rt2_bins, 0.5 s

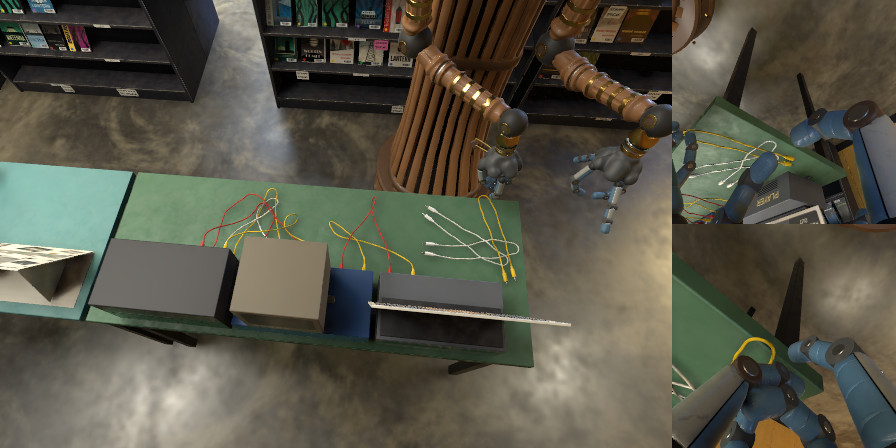R 443 91 828, 26 9 -96, -2 100 8, 0, tips 0 15 156, 20 0 179, 0 -24 111, -17 0 179. L 512 328 956, 26 -18 -95, 5 98 -17, 26, tips 0 22 163, 146 0 157, 0 -23 163, -144 0 159. Base. Camera 1171 -346 2061, -41 -7 -91, -10 99 -3

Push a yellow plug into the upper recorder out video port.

0 128 124 127 127 111 128 255 128 129 125 128 128 128 128 128 128 128 128 128 128 128 128 128 128 128 221 128 128 128 128 128 128 128 128 128 128 128 128 128 128 128
